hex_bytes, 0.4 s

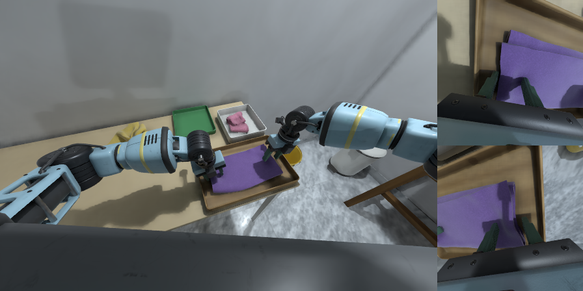R 223 517 347, -19 98 -6, 93 19 30, 50. L -18 534 273, 18 98 6, 93 -19 30, 50. Base. Head 3 52. Camera 561, 0 78 62, 100 0 0

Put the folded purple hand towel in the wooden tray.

8007EB6C98008008008C68008008008008008008C9800800800800800
